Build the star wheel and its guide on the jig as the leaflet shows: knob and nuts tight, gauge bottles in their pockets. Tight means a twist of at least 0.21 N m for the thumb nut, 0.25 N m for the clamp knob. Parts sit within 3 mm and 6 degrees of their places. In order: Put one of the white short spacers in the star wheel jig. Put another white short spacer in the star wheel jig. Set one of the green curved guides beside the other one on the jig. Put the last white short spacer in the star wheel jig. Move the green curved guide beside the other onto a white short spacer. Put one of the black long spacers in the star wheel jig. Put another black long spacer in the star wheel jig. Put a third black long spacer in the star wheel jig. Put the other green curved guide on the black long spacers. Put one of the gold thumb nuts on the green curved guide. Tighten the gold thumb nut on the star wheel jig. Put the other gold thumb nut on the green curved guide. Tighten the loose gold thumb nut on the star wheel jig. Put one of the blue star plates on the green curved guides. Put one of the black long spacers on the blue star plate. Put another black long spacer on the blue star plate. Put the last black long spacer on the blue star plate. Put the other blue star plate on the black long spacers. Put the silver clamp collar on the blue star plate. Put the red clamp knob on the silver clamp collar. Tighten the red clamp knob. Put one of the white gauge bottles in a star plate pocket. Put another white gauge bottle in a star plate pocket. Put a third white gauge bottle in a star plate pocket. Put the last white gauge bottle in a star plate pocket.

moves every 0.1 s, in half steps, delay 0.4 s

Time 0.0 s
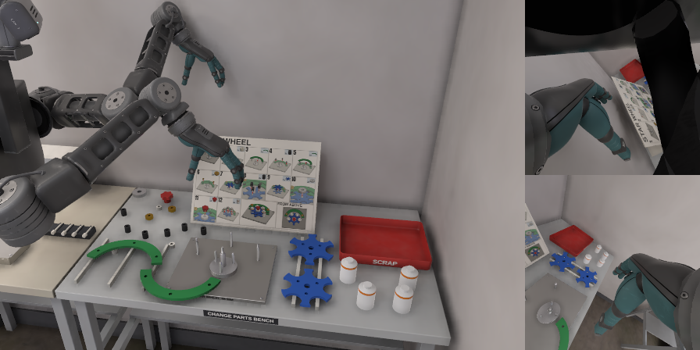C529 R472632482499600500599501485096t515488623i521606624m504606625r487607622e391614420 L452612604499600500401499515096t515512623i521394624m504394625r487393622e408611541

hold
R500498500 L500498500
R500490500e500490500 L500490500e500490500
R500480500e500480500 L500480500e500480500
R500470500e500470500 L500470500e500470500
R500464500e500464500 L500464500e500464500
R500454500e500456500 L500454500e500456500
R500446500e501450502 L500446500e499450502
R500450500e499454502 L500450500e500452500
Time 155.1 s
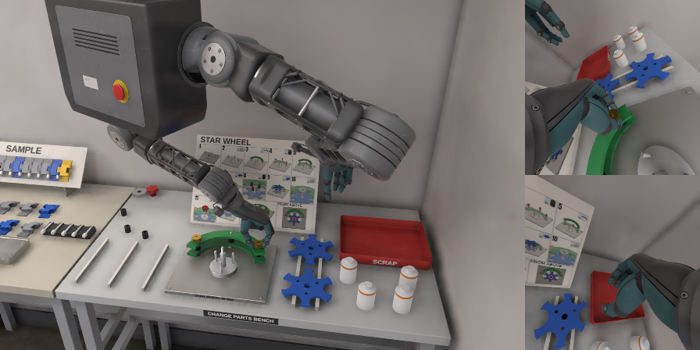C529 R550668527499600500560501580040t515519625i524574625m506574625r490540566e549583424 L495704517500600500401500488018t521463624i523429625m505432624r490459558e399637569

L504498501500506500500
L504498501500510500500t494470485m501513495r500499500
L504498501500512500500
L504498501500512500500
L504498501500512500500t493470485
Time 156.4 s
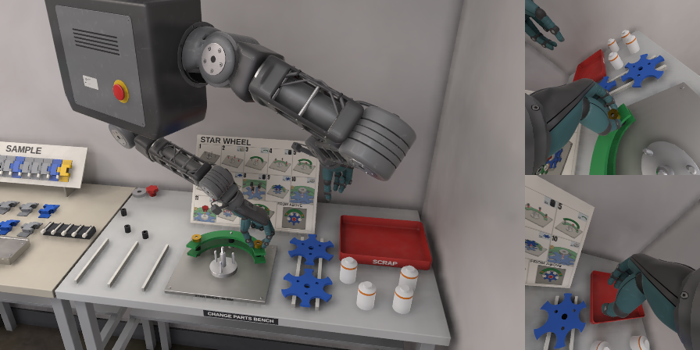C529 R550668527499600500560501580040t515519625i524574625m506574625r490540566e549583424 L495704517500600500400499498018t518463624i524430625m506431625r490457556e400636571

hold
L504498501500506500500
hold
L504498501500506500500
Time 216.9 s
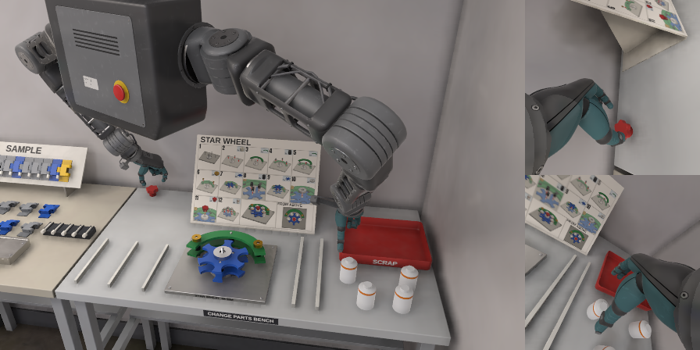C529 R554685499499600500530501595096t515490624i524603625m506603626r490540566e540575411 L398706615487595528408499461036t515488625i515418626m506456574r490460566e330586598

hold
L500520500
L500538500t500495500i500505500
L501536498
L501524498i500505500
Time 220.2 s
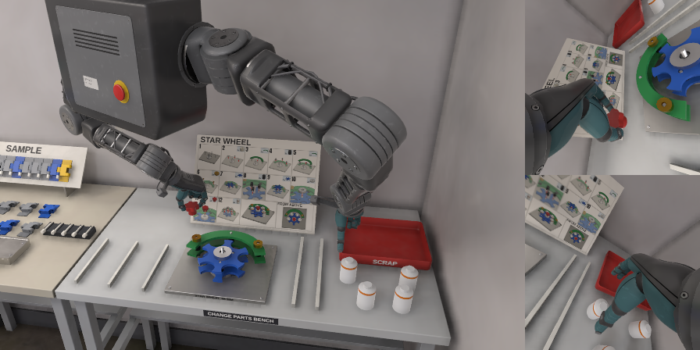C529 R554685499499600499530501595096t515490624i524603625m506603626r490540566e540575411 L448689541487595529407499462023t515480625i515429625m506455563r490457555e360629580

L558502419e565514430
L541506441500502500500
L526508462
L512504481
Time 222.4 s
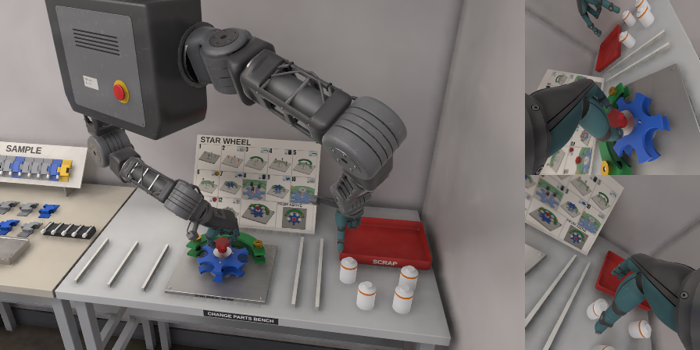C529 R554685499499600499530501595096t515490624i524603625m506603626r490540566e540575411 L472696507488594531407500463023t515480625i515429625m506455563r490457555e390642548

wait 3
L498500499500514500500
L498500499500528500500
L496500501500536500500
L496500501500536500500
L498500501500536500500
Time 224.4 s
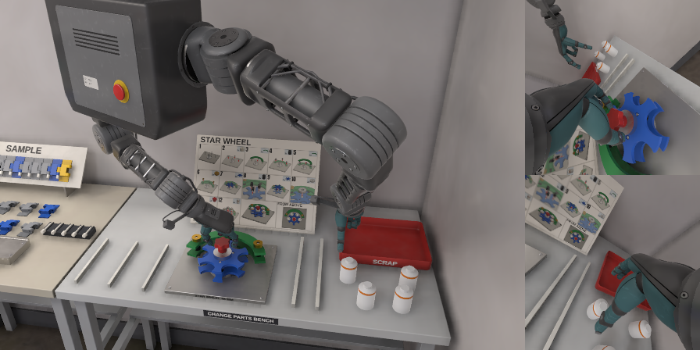C529 R554685499499600499530501595096t515490624i524603625m506603626r490540566e540575411 L472696507505595532401500515037t516489625i515418626m506457567r490459559e388639566

L500498506471500506500m500500501
L500500506476500503500r500500501e494490527
L506500508483500501500
L529502523
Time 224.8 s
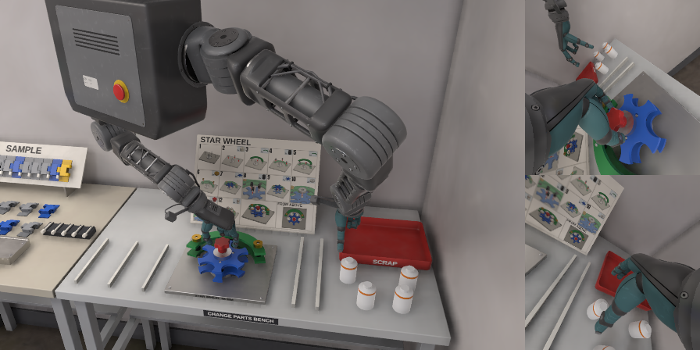C529 R554685499499600500530501595096t515490624i524603625m506603626r490540566e540575411 L472696507502599516401500515037t515489625i515418626m506456573r490460565e385637571

L556502536
L572500517
L570498483e563506479
L541498447t502496500e547510462
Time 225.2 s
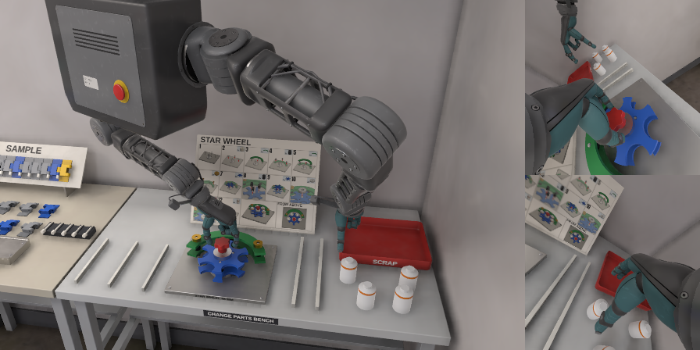C529 R554685499499600500530501595096t515490624i524603625m506603626r490540566e540575411 L472696508500600501401500515037t515489625i515418626m506456574r490460566e384636575

L504498430t505495500e520514454
L460500440t507497500e483512468
L430504469t507503501e456508493
L430506517t505508501e445496523
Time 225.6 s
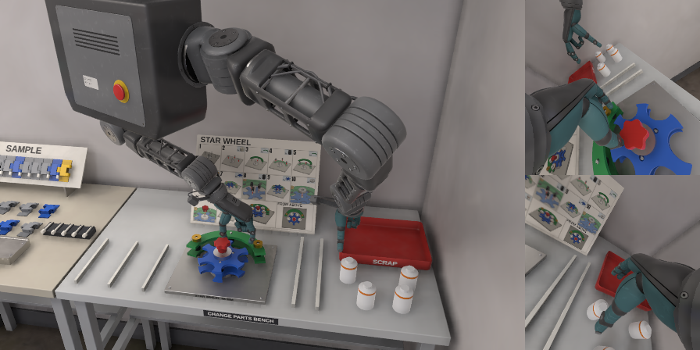C529 R554685499499600500530501595096t515490624i524603625m506603626r490540566e540575411 L485697511499600501401499515040t511492624i515418626m506456574r490460566e394636575

L452506555t500510501
L496504570t496509500
L535502563t492506500
L562500525t491500500
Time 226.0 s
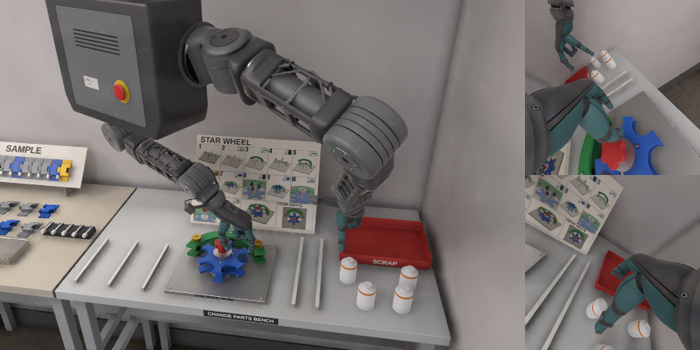C529 R554685499499600499530501595096t515490624i524603625m506603626r490540566e540575411 L481696500500600500401500515028t518480624i515418626m506456574r490460566e393638569

L568498483t493495500e558504480
L539498447t497492500e547510462
L504498430t503491500e520514456
L461502440t507494500e484514468
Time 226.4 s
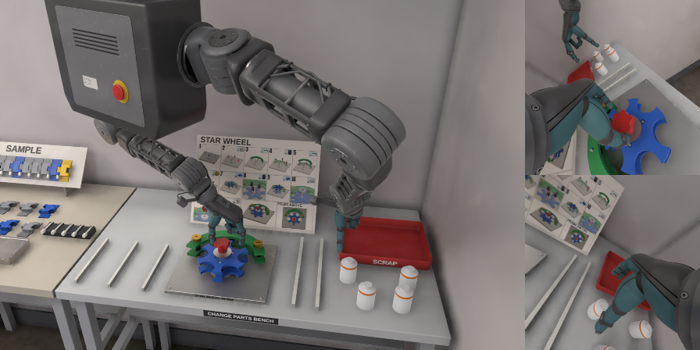C529 R554686499499600500530501595096t515490624i524603625m506603626r490540566e540575411 L479697513499600500401499514045t517497624i515418626m506456574r490460566e391635577

L431504467t509500501e454508493
L421506518t508507501e438496525
L432508553t502512501e439486544
L462506549t497512500
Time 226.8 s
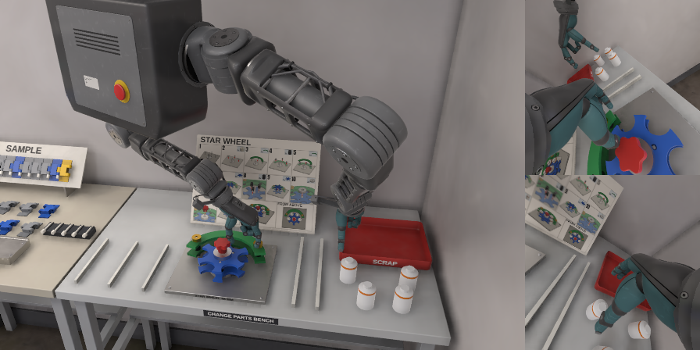C529 R554685500499600500530501595096t515490624i524603625m506603626r490540566e540575411 L487696505500600501401500515034t506486623i515418626m506456574r490460566e397637571

L489502522t494508500
Lt497502500
L498500499t498499500
L503500505t499497500
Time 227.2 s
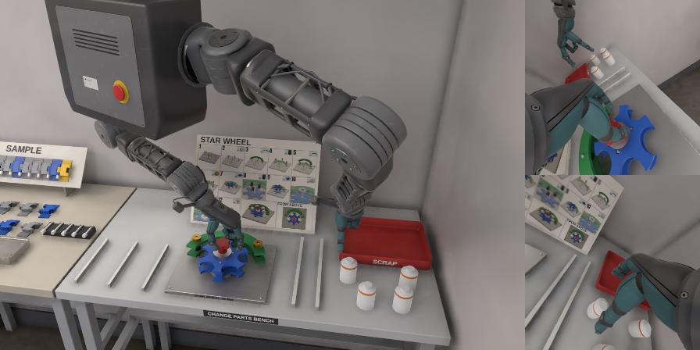C529 R554686499499600500530501595096t515490624i524603625m506603626r490540566e540575411 L472697507500600500401500515035t520487624i515418626m506456574r490460566e385636576

L527500521
L555500533
L568500516
L568498483e561504479
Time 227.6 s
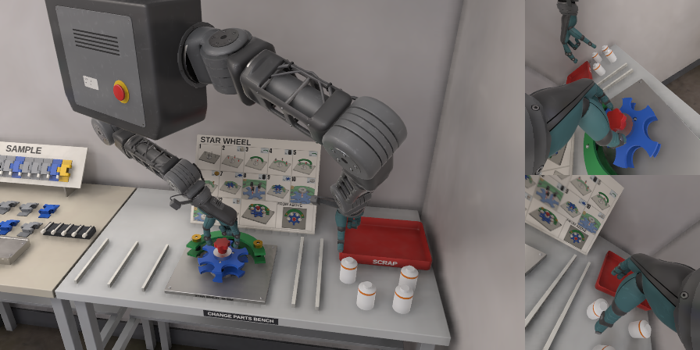C529 R554685499499600500530501595096t515490624i524603625m506603626r490540566e540575411 L472697508500600500401500515039t516491624i515418626m506456574r490460566e385636576

L541498446t501494501
L507498429t505494501
L460500440t508497501
L431504471t508502501
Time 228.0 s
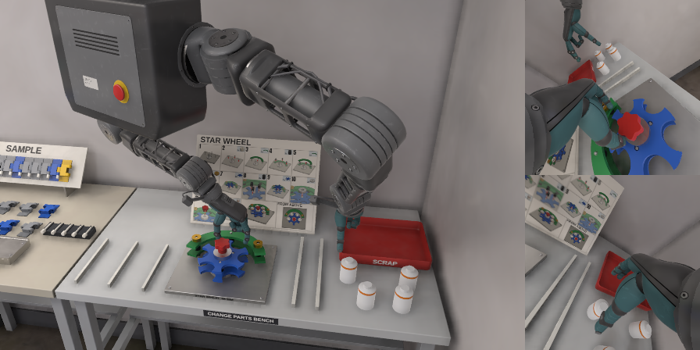C529 R554685500499600500530501595096t515490624i524603625m506603626r490540566e540575411 L481697512499600501401499515042t514494624i515418626m506456574r490460566e391635577

L432506519t505506500e446496526
L453506553t500509500e455486545
L496502568t496509500e484484545
L536502561t492506500e515486534
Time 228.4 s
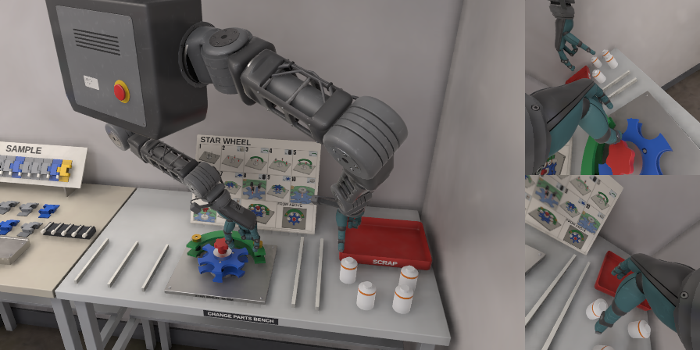C529 R554685499499600499530501595096t515490624i524603625m506603626r490540566e540575411 L484696501500600500401500515029t513481624i515418626m506456574r490460566e396638569

L563500525t491500500e543496504
L567498485t493494500e555504477
L541498447t497491500e544512459
L504498430t503490500e520514454
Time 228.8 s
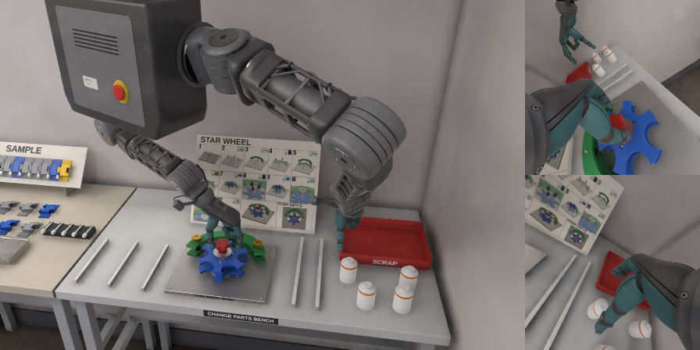C529 R553686499499600500530501595096t515490624i524603625m506603626r490540566e540575411 L475697508499600500401499515040t523492625i515418626m506456574r490460566e388636576

L461500440t507494500e484512468
L432502469t508501501e456506493
L428506516t507507501e445498523
L448508553t502512501e452488542
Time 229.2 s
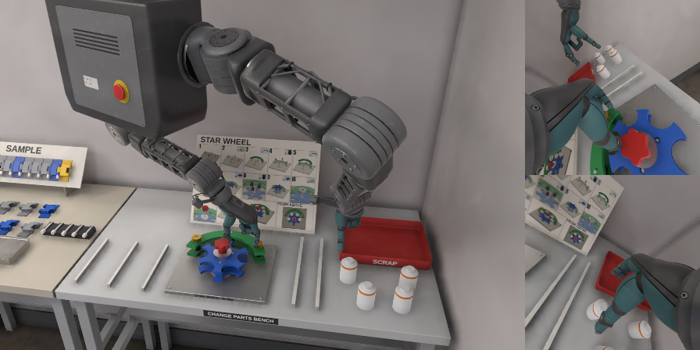C529 R554685500499600500530501595096t515490624i524603625m506603626r490540566e540575411 L487697508500600501401500515040t507492624i515418626m506456574r490460566e397636574

L496506570t497513501e480484544
L537504563t492509500e514486531
L563500525t491501500e543496504
L565498484t493495500e554504479
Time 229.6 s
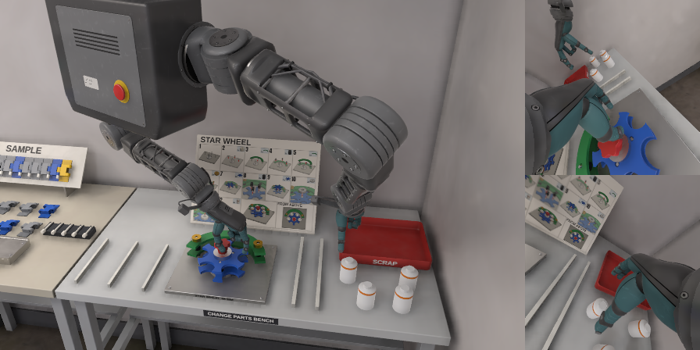C529 R554685499499600499530501595096t515490624i524603625m506603626r490540566e540575411 L477696501500600500401500515027t520479624i515418626m506456574r490460566e391637572

L541498447t497492500e543512461
L504498430t503490501e520514454
L462498439t509491501
L432500461498498501500t513496502
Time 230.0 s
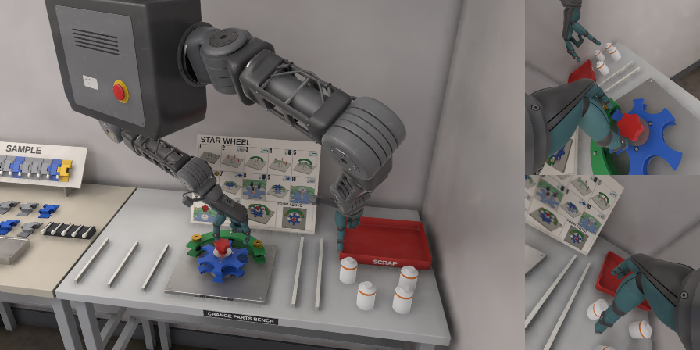C529 R554685500499600500530501595096t515490624i524603625m506603626r490540566e540575411 L481698512499600501401499514046t515498624i515418626m506456574r490460566e392635577

L418506501t515506502
L420510530t517519504
L438508525t515535507
L452506508t512550509
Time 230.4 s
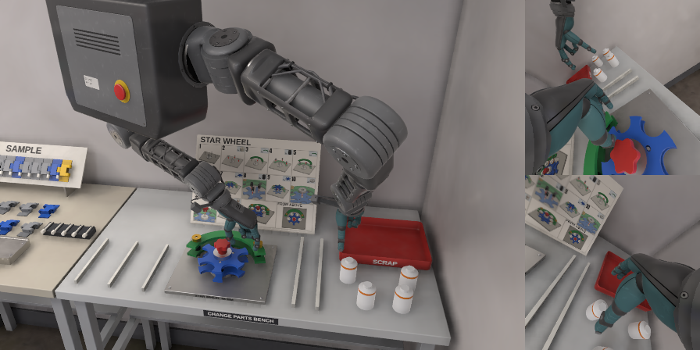C529 R555685500499600500530501595096t515490624i524603625m506603626r490540566e540575411 L484697503501600501401500515023t501474621i515418626m506456574r490460566e394637571

Lt509561508
Lt507569505
Lt506571503
L452508488t503571500
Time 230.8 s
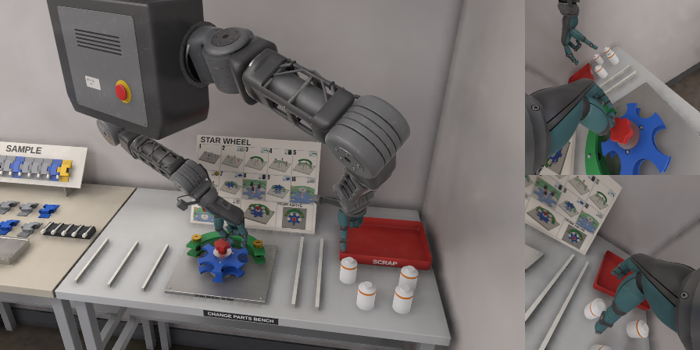C529 R555685499499600500530501595096t515490624i524603625m506603626r490540566e540575411 L477697508502600500401502514000t516448614i515418626m506456574r490460566e387636576

L460500486t502569500e502498507
L471490485t502567499
L468480488t503565497
L480482496t501521494
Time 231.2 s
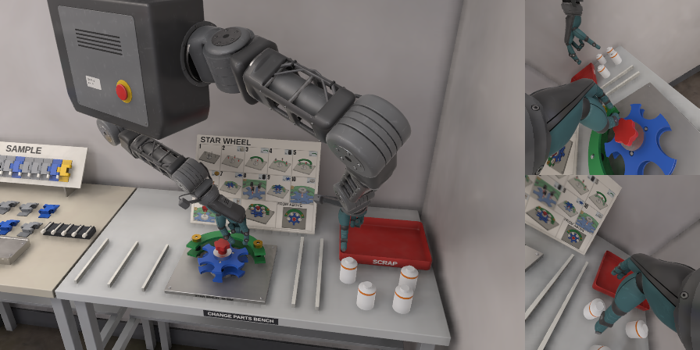C529 R556685499500600499530501595096t515490624i524603625m506603626r490540566e540575411 L479696509503600501401503513001t520453620i515418626m506456574r490460566e387636576

L467484498499502502500t495483502
L437500496498502506500t494475504
L447508495t496477502
L484510497499502502500
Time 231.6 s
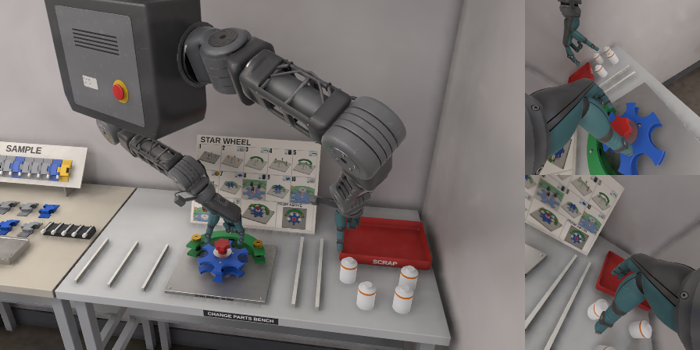C529 R553686499499600499530501595096t515490624i524603625m506603626r490540566e539575411 L474693507499600500401499514063t521515622i515418626m506456574r490460566e389636576

L502516499
L500522500
L496526501
L493534502
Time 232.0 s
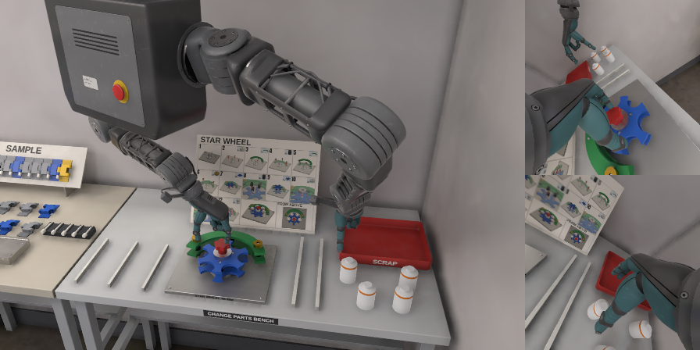C529 R553686499499600499530501595096t515490624i524603625m506603626r490540566e540575411 L466692506497600499401497515040t516492624i515418626m506456574r490460566e382635578

L493534502i501496500
Li502495501
Li502493501
Li502492502
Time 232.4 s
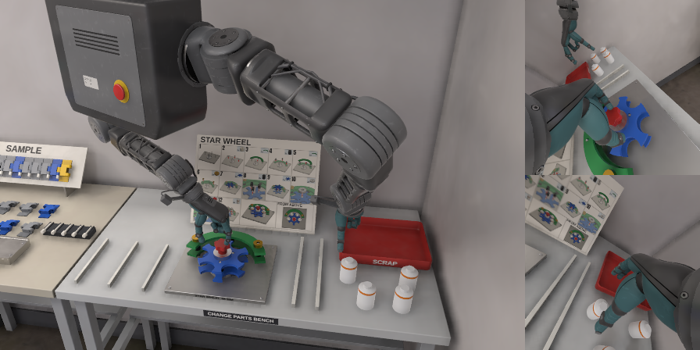C529 R554685499499600500530501595096t515490624i524603625m506603626r490540566e540575411 L467694506499600499401499516036t515489624i514421625m506456574r490460566e382635578

L494530505i502491502
L518530516e532500503
L543532530505498512500i502489502e550500507
L561532539507498511500i500484502e558500503
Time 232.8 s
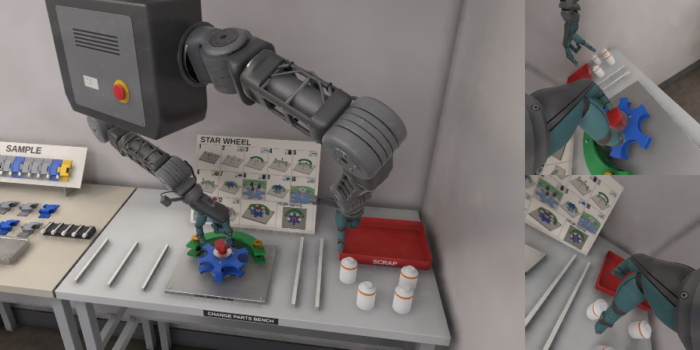C529 R554685499499600500530501595096t515490624i524603625m506603626r490540566e540575411 L467694506501600498401501516035t515489624i515422624m506456574r490460566e381635577

L566530543510496509500i499474503e559500499
L569528521i497469503
L564502473i498500499
L536498444t502497501i498508500
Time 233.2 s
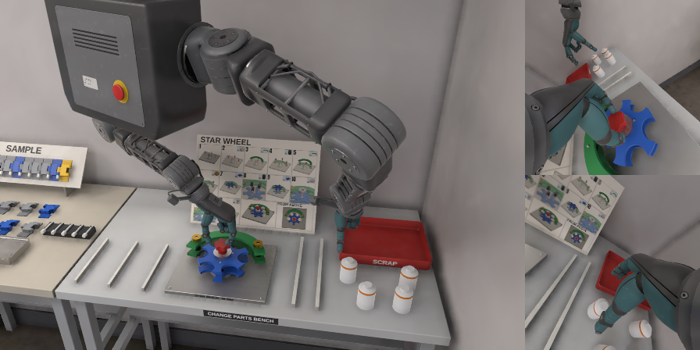C529 R553686499499600499530501595096t515490624i524603625m506603626r490540566e540575411 L473694507499600497401500516027t515489624i519438622m506456574r490460566e385635578

L502496430t507493501i499509500
L461496434t513493502
L427502466e459506498
L418506515t512510501
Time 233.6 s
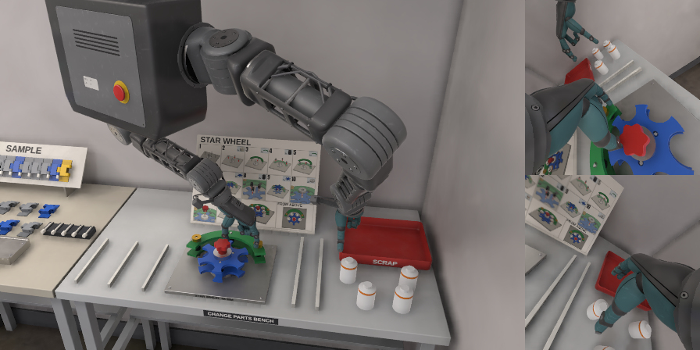C529 R554685500499600500530501595096t515490624i524603625m506603626r490540566e540575411 L485699510496600502401495514046t507495623i516411625m506456574r490460566e397635576

L434506553t505516501
L468500545t499512500
Lt495505500
L500500500t494500500
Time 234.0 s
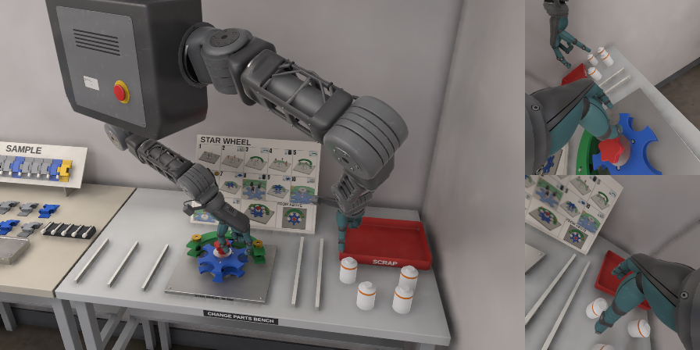C529 R554685499499600499530501595096t515490624i524603625m506603626r490540566e540575411 L478698500496600501401495515027t518479624i515418626m506456574r490460566e396637570

hold
hold
L499498498t499499500
L499494498497500495500
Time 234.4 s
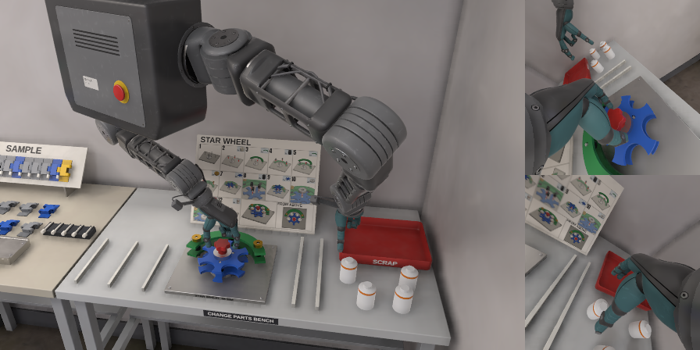C529 R554685499499600499530501595096t515490624i524603625m506603626r490540566e540575411 L472698507496600501401496514039t519491625i515418626m506456574r490460566e388636576

L498490499496504493500
L498492501497528495500
L499498502499554498500t500496500i500505500e540466562
L501504502500566500500
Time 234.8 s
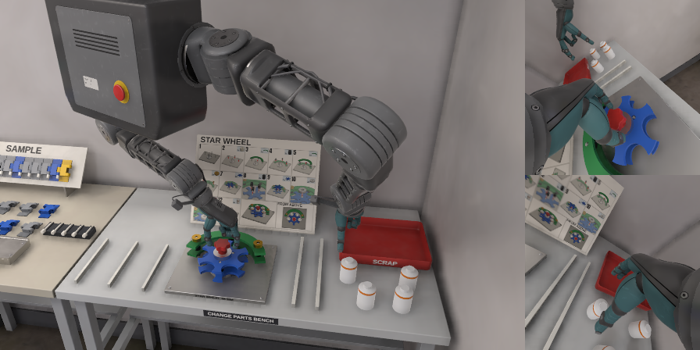C529 R554685499499600499530501595096t515490624i524603625m506603626r490540566e540575411 L472697507497600501401497514037t515489625i515418626m506456574r490460566e387636577

L501506502500564500500t500496500i500505500
L500504500500542500500t499496500i500506500
Lt499496500i500506500
Lt500496500i500506500
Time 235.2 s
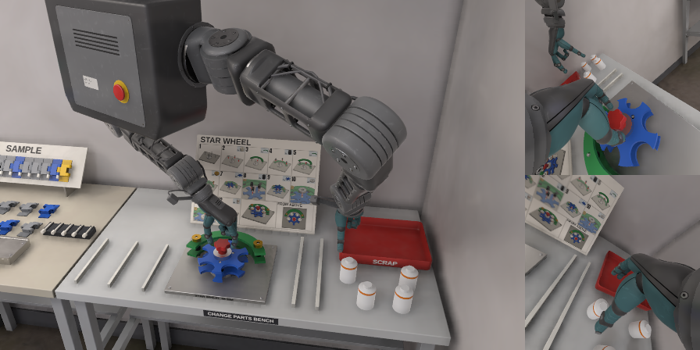C529 R554685499499600500530501595096t515490624i524603625m506603626r490540566e540575411 L472696507500600500408500539034t515487625i515420626m506456574r490460566e390632583

Lt500496500i500503500
Lt500495500i500501500
Lt501494499i501508498
Lt502481495i503522494m500500497r500500497
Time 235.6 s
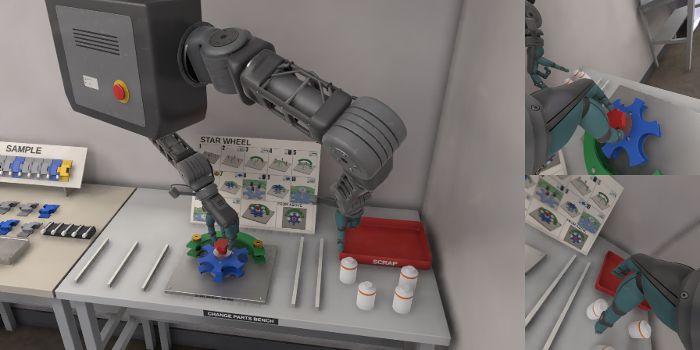C529 R554685499499600499530501595096t515490624i524603625m506603626r490540566e540575411 L472697507500600500420500560026t515482625i515426626m506456574r490460566e399626592

Lt503469490i505533488
Lt503466488i505536486m500500497r500500497
Lm500500497r500500497
L497500497499504502500m500500497
L499500498498518501500m500500497r500500497
L499500498498534499500m500500497r500500497e553464531
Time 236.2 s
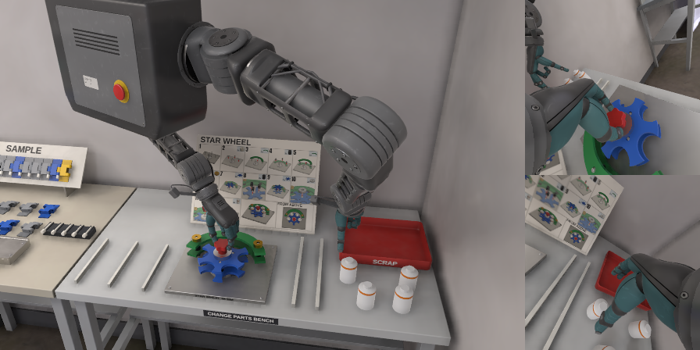C529 R554685499499600500530501595096t515490624i524603625m506603626r490540566e540575411 L472697508500600500420500560021t516479624i519429626m506456571r490460564e399626592

L499500498500542500500
L497500495499544502500m500500497r500499497e566454524
L497502497499546502500e552466514
L497502497500544500500e539474508
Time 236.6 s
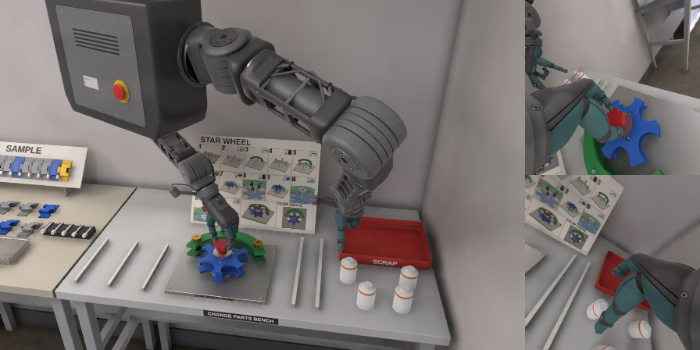C529 R554685499499600499530501595096t515490624i524603625m506603626r490540566e540575411 L472697507500600500423500564021t516478624i516429625m506456568r490459561e401624593

L496500499500544500500t497466488m500499498r500499499e535480502
L494500498499544502500e528488496
L494502498499546502500e520498489
L495500496499544502500e513506485
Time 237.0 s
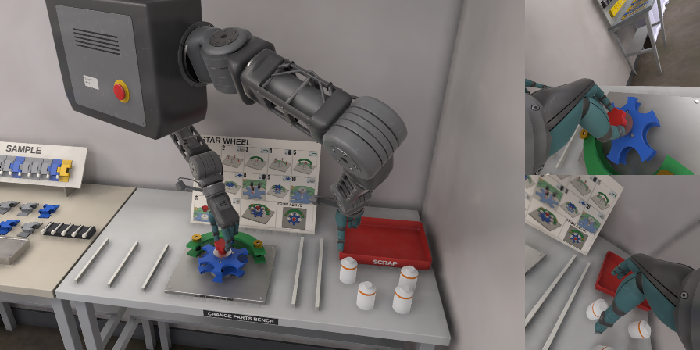C529 R554685499499600500530501595096t515490624i524603625m506603626r490540566e540575411 L472697507500600500446500584021t520478624i515429625m506456565r490459557e414616598

L494500498499534502500
L498500499500490500500t495467488r500499500e499498504
hold
Lt494466488
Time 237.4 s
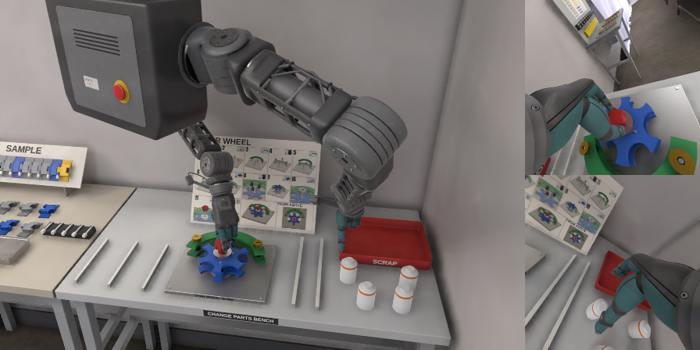C529 R554685499499600499530501595096t515490624i524603625m506603626r490540566e540575411 L473697507500600500474500597021t520478624i515429625m506455563r490458556e419614598

hold
hold
L498500499500504500500
L498500499500508500500
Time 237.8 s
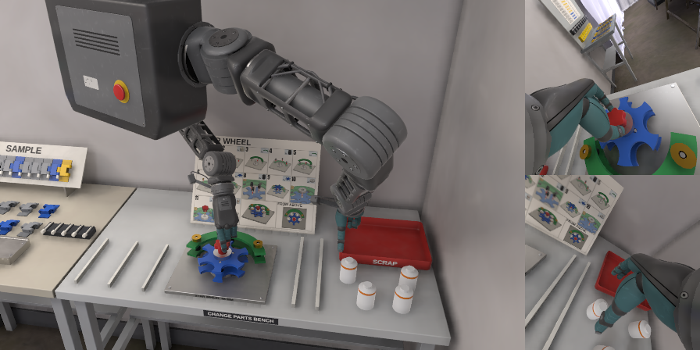C529 R554685499499600500530501595096t515490624i524603625m506603626r490540566e540575411 L472697507500600499476501597021t519478624i515429625m506455563r490457556e420614597

L500500500500510500500
L500500500500508500500t495467488i505536485
L498500499500506500500
L500500500500498500500
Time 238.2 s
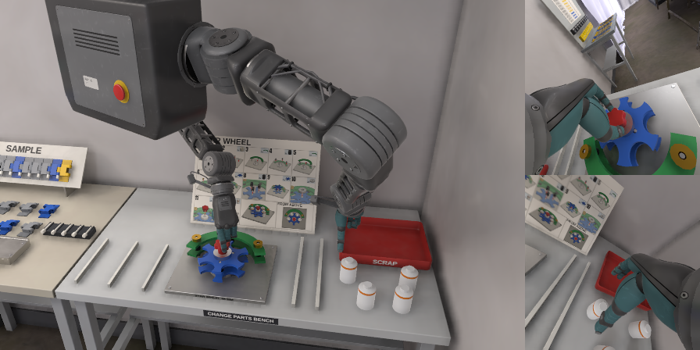C529 R554685499499600499530501595096t515490624i524603625m506603626r490540566e540575411 L472697507500600499477501597021t518478624i516429625m506455563r490457556e420614597

hold
Lt493466488
hold
hold
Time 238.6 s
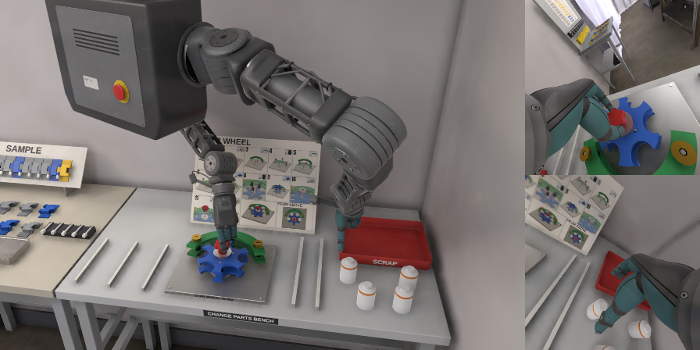C529 R554685499499600499530501595096t515490624i524603625m506603626r490540566e540575411 L473697507501600499481501598021t519478624i515429625m506455563r490457556e421613597

Lt496482496i503519495
Lt501500500i500501500
Lt500502500i500498500
Lt499504500i500496500
L498500499500502500500t498509500i501491500m500501503r500501502
Lt497508500i500491500m500501506r500502506
Lt497504500i500496500m500500506r500503507
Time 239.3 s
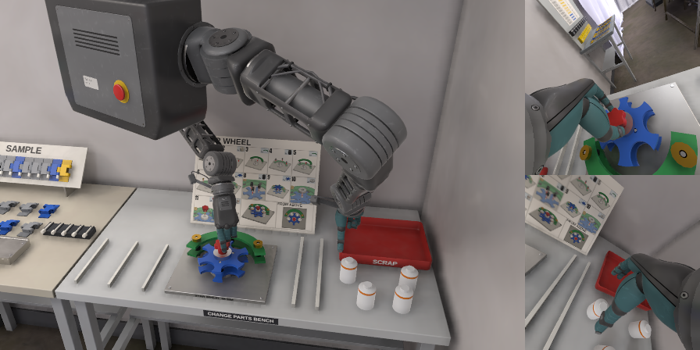C529 R554685499499600499530501595096t515490624i524603625m506603626r490540566e540575411 L473697507500600499478501598023t519480624i516428626m506455563r490457556e420613597

Lt497500500i499500500m500500506r500502506
Lm500500505r500501504
Lt499499500m500500504
hold
